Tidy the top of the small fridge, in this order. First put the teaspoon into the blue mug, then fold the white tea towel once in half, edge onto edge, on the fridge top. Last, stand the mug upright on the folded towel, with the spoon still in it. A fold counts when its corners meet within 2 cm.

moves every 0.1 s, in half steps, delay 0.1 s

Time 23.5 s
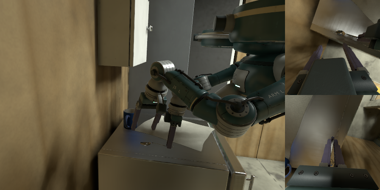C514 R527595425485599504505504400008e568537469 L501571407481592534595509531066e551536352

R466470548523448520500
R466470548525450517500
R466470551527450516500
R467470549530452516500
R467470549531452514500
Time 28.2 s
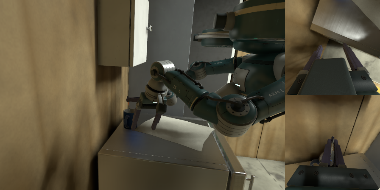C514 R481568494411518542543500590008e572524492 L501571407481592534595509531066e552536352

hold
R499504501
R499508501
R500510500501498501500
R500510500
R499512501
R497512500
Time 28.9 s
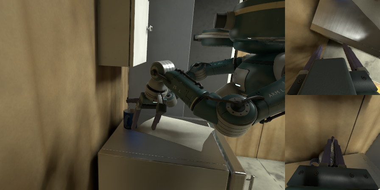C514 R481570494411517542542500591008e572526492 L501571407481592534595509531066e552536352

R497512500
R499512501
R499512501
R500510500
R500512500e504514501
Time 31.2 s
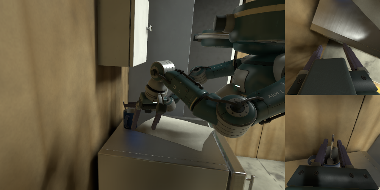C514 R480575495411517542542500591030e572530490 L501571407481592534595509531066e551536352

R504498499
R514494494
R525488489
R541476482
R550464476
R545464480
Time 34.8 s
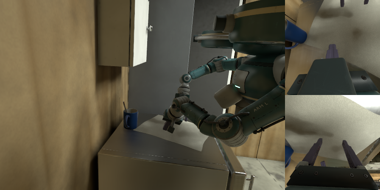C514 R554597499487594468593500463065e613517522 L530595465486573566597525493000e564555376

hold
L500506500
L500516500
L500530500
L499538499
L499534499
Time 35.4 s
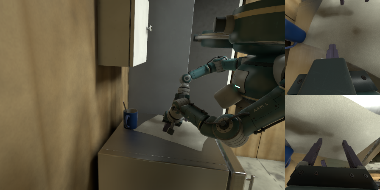C514 R554597499487594468593501463065e613517522 L530600465486573566597525493000e565556377

L500522500501502501500
L500510500
L500504500
hold
hold
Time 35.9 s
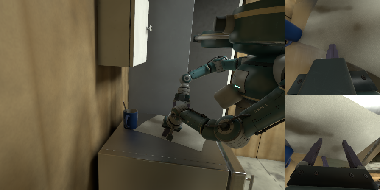C514 R554597499487594468593501463065e613517522 L530604465486573567596526492000e566557377

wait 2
L500502500
L500504500
L500506500
L501506496
L500506489
L500506477
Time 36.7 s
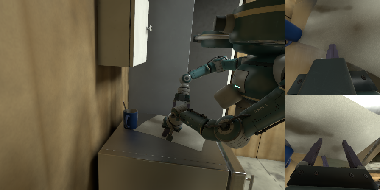C514 R554597499487594468593501463065e613517522 L530604465486573567596526492000e566557376

L499506462
L499506451499498499500
L500506446
L500506446
L500506446
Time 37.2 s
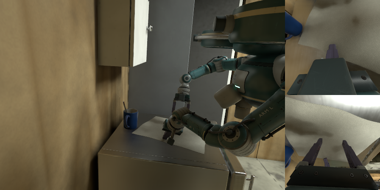C514 R554597499487594468593501463065e613517522 L530604455486572568596525493000e567559366

L500506446
L499506448
L500506455
L500506466
L501506479
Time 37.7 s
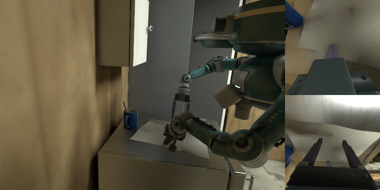C514 R554597499487594468593501463065e613517522 L529604444486572568596526493000e568560356

hold
hold
hold
R501500499497500500500 L501492496
R501500499496500501500 L501478496494502497524
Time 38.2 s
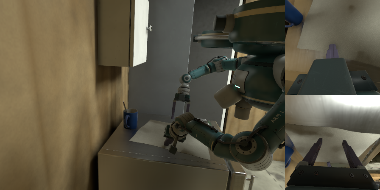C514 R554597499487594467593500463065e613517522 L529604442486573567597525493000e568560355

R501500499490500504500 L500470497480510494500
R499498499483502506500 L503476497466520489540
R499498499482502507500 L507482493455528483540
R500498497482500507500 L508488489452530480540
R500500497486500506500 L507490490459526484540
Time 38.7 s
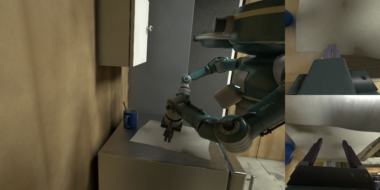C514 R554596498482588456593500463065e614518522 L530598441505590544595509471014e557549367

R501500499490500504500 L506492494470518487540
L503496497484508493540
R500500500 L501500499496502499534
L500500500500500500500
L500500500
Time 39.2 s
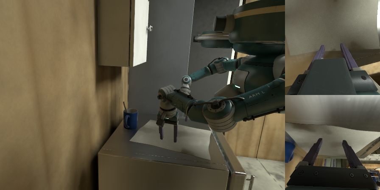C514 R554596498481586452593500463065e615519522 L531597440513594531593500462059e554543375

hold
hold
R500508500 L500508500
R500516500 L500516500
R497528500499498499500e479504496 L501526501500498500500
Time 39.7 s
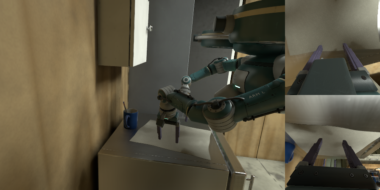C514 R554598498481586452593500463065e614519522 L531599440513594531593499463066e555544375

R494536500 L503532503501496501500
R494532500500498500500 L501530504
R500524500 L501522501
R499512501
L500504500
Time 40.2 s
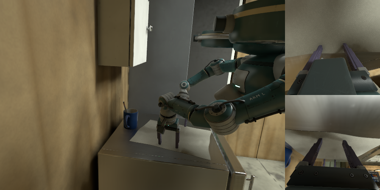C514 R554604498482585451593499464065e610521521 L532605440512594532593500464066e556546376

hold
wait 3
R500502500 L500504500
R500504500 L500506500
R500506500 L500506500
L500508500
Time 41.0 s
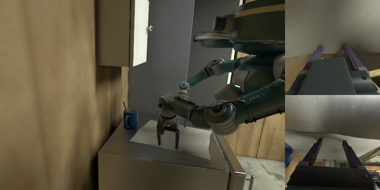C514 R553605498482585451593500464065e609521520 L532605440512594532593500464066e557546376

R501506499
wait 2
R501506499500500500490 L501506499500498500490
R503504500500500500490 L500506497
R503504500500500500490 L500506497500500500500
L501504496
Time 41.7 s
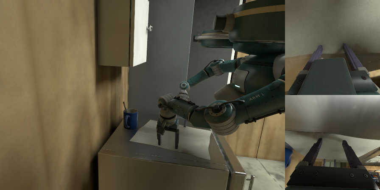C514 R553605498481585451593500464057e610521520 L531605441512594532594500465057e557546376

hold
L503506497
R503506500501500499490 L501506499500500500490
R503506500501500499490 L501506496
R503506500500500500490
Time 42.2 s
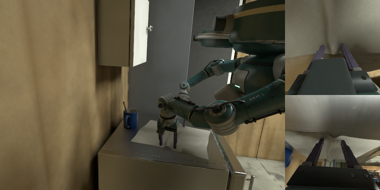C514 R553605498481585451593500464055e609521520 L531605441512594533593500464046e557546376

hold
hold
hold
R503506500501500499490 L501506496497500500490
R503506500501500499490 L501506496497500500490
R504506501501500499490 L500506494497500500490
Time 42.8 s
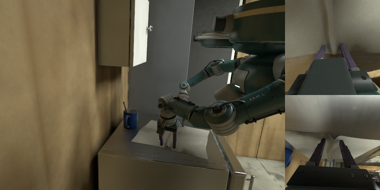C514 R553605498481585451593500464045e609522520 L531605441512594532593500464045e557546376

hold
L501506496
hold
R506506500501500499490 L501506496500500500490
R504506501501500499490 L500506494500500500490
R504506501
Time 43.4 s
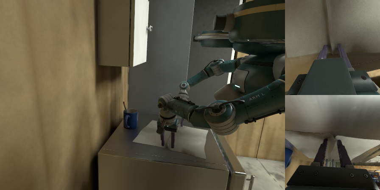C514 R553605498481585451593500464025e609521520 L531605440512594533593500464026e557546376

R504506501499500499503
R504506501500500500490 L500506494497500500490
R504506501501500499490 L500506494497500500490
R504506501501500499490 L501506493497500500490
hold
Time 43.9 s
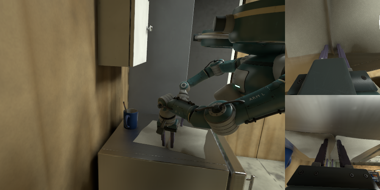C514 R553605498481585451593500464028e609522520 L531605440512594533593500464021e556546376

hold
R504508501 L501508496
R504508501501500499491 L501508496499498501492
R506506503501500499491 L500506494499498501492
R506506503501500499491
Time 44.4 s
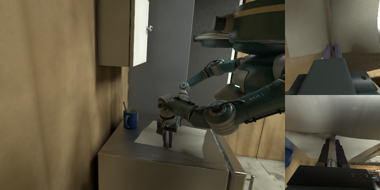C514 R553605498481585450593500464018e609522520 L531605440512594533594501465008e557546375

L500506494499500499495
R504506501501500499492
hold
hold
R503506500501500499495
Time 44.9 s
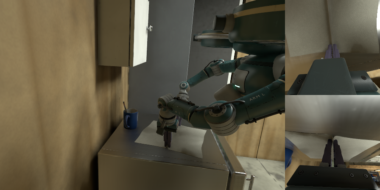C514 R553605499481585450593500464005e609522520 L531605440512594533594500465003e556546375

hold
hold
hold
R504506501
L501508493
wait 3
R501496501 L500496494499500501500
R497482503 L494482494499500504500
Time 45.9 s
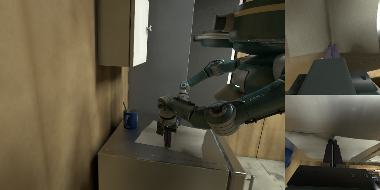C514 R553605499481585450593500464002e610522520 L531605440512594533594500465003e556546375

R489460506 L487460499501500507500
R483440508503498500500 L480440500501500510500
R480430508 L479430499501500510500
R480428508 L477428500501500510500
R480430508 L477428500503500511500
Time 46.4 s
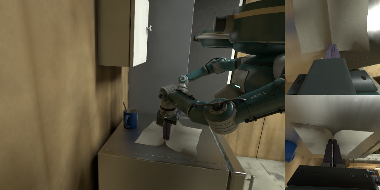C514 R550592499482585451594500465002e611517521 L528592440506594535593507465003e553542373

R479430510 L476430501501498513500
R475432511501500499500 L472434500501498513500
R470436513 L467434501501498513500
R466440511e469478491 L465438501503500514500e493480504
R465442513501498499500 L463442503503500514500e490468499
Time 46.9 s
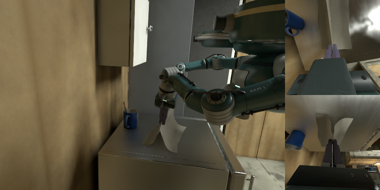C514 R543575501482585451594500465002e607513520 L521575442496593538592518466003e550535373

R469448511 L467450501504498513500
R476456507 L472454497503498511500
R494474503 L492472492500498508500
R513490499 L510488487
R534510494 L530508482499498501500
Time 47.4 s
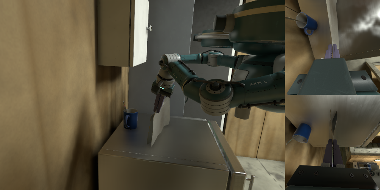C514 R538564502483585451594500466002e603510519 L516565442487591541590527467003e549531371

R548522489 L544522479497498497500
R561530484 L555532473496500493500
R566536482 L561538473494500489500
R575544479 L568544469493500484500
R581548476 L575548468490500482500
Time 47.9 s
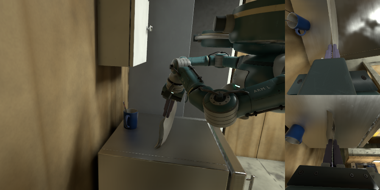C514 R551571497482585451594500466002e618513522 L529571437492592539592522467003e551539365

R585550475 L581552465490500479500
R585554475 L581554465490500479500
R576556477501500501500 L572556468492500483500
R568560480503500503500 L564560470493500487500
R555562484504500504500 L551562475
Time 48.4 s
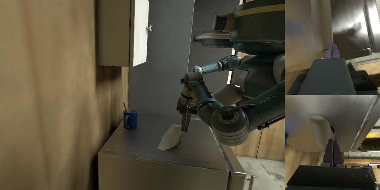C514 R570584490481585451594501466002e635515521 L549584430507594534594506466003e557548358

R544566490504500507500 L540566480497500500500
R535566493506500508500 L531566483499500507500
R530564496506500508500 L525564486501500510500
R523550497504500507500 L518550487500500508500
R516534501504500504500 L511534489500500506500
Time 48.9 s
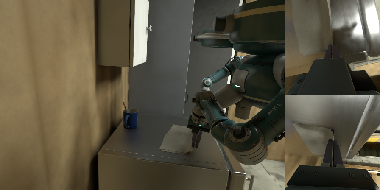C514 R580600486476585453594508466002e638516520 L558600427505594535594508465003e565555352

R508518503 L504518493
hold
hold
hold
R500500500500500500500 L500500500500500500500
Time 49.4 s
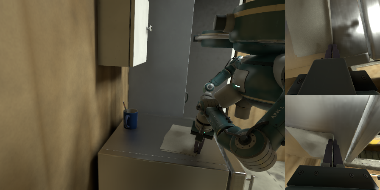C514 R581603486475585454594510466002e638516521 L560603427503593536593510465003e566556351

hold
hold
hold
R500500500 L500500500500500500500
hold
hold
hold
R500500500500500500518 L500500500500500500517
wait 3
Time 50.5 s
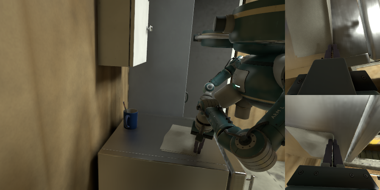C514 R581603486475585454594510466006e638516521 L560603427503593536593510466013e566556351

hold
hold
R501500501 L500498500
R504496504 L500496494499500501500
R507490510 L500490489496498501500
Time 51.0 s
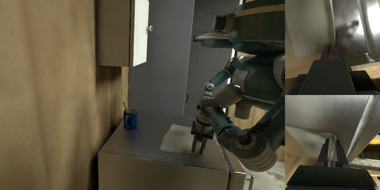C514 R581603486475585454594510466020e638516520 L560603426503593536593510466020e566556351

R513480510503500500500 L504478484
R517470511 L506466486
R518458510500500500500 L501454487
R516448513 L496444490
R511436514 L486432494
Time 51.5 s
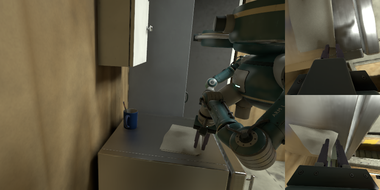C514 R585594489474585455594510466020e648513517 L560593423502594534594510466020e563553349

R510428516 L479426496
R508424514 L475422497
R508428514 L477428497
R506446511 L483446497
R503466506e510504493 L490466499e483474503
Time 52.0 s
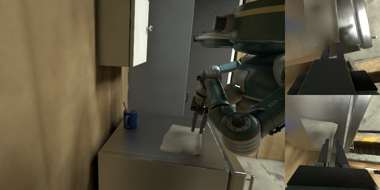C514 R587576493474586455594510466020e656511512 L555576422502594534594510466020e556545352

R501484501 L494484500
L497494500
hold
hold
R492500500497510497500
R480502500493522493505
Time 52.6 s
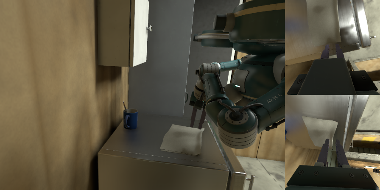C514 R588574493474585455593510466020e656511512 L554573422503594534594510466020e555543352

R467502501487540487500
R456504501483554483508
R449504503480560480500
R446504503477562480512
R448502501477564480500
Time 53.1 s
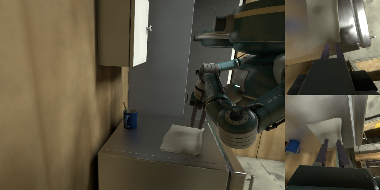C514 R577575494467583455572491431033e650511516 L554573422503594534594510466020e555543352

R448502501476562482504
R449502503473562482500
R448502504472562480503
R449504503470562482500
R448504501470562482504
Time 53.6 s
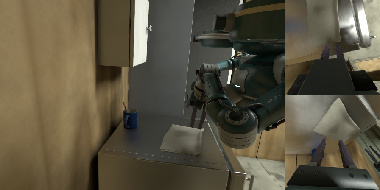C514 R564576494457580457522463410040e642511519 L554573422503594534594510466020e555543352

R449502503469560483500
R446502503467560482504
R449502503466558483500
R448502501465558484504
R449502503462558484500
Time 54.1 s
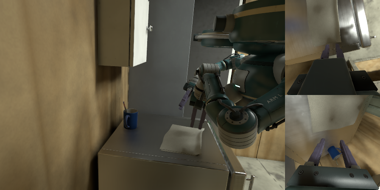C514 R551577495448575460470439426052e633513522 L554573422503594534594510466020e555543352

R448504501460558483504
R449502503460556483500
R449502503460556486503
R449502503459554484500
R448504504458554486504
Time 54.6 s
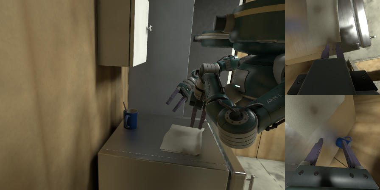C514 R537578495439570463434429476059e625516522 L554573422503594534594510466020e555543352

R448502504456554487500
R449502503455552486504
R449502503452552486500
R449502503453550487504e460502497
R449504503452550489500e460504494
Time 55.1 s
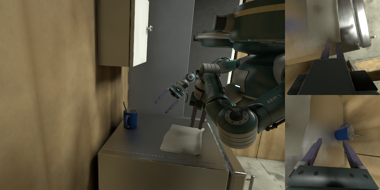C514 R524578496431564466428441536071e616519522 L554573422503594534594510466020e555543352

R448500504452550489504
R449504503449548489500
R449502503448546490503
R450504504448546490500
R453504504451542490500
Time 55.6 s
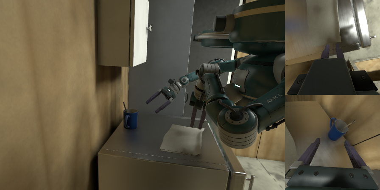C514 R511579496423557470449475582078e606522519 L554573422503594534594510466020e555543352

R462502504462532493500
R475500503473522496500
R487500501487512499500
hold
hold
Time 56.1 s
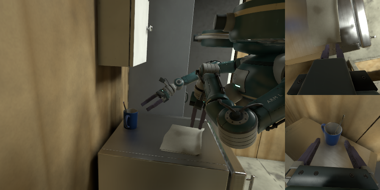C514 R503579497420553473468500595078e601523518 L554573422503594534594510466020e555543352

R501500501500500500500
hold
R500500500
R494502497
R486508494
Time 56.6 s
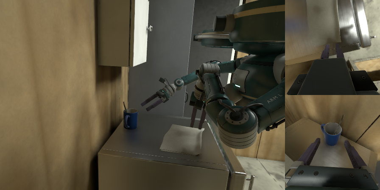C514 R503579497420553473468500595078e601523518 L554573422503594534594510466020e555543352

R473518490
R459526484500498500500
R452530483
R456528484
R463524489
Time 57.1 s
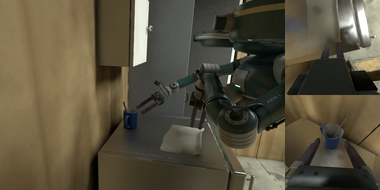C514 R495585494420553472467500594078e592531511 L554573422503594534594510466020e555543352

R467522490
R472520491
R472518491
R472518491
R473518490
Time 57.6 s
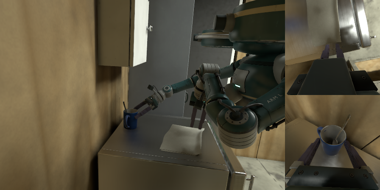C514 R487590491420553472467500594078e585537502 L554573422503594534594510466020e555543352

R477516491
R483512494
R489506497
hold
hold
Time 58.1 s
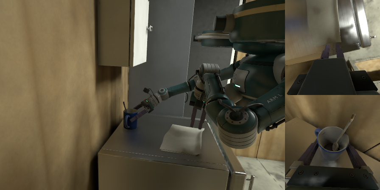C514 R482593489420553472467500594078e580540496 L554573422503594534594510466020e555543352

hold
R500500500
R500500500500500500460
R500502500500500500460
R500500500500500500460
hold
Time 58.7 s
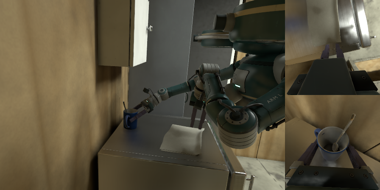C514 R482593489420553472467500594078e580540496 L554573422503594534594510466020e555543352

R500500500
hold
hold
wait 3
R500492500
R500482500
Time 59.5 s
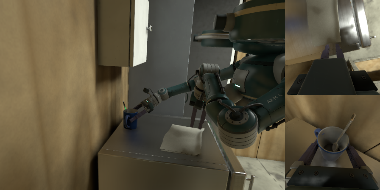C514 R482593489420553472467500594077e580539496 L554573422503594534594510466020e555543352

R499462501
R496448501
R499440501
R500444500
R500456500
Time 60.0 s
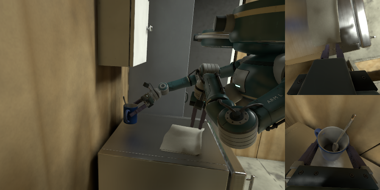C514 R482582489420553472467500594077e583531503 L554573422503594534594510466020e555543352

R500472500
R500486500
R500494500
hold
hold
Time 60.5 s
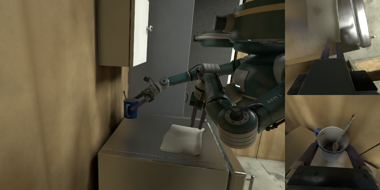C514 R482578489420553472467500594077e583529505 L554573422503594534594510466020e555543352

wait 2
R514498494500498500500e508486514
R531498486500492500500
R558498476501486499500
R579498466501480499500
R593498460500478497500
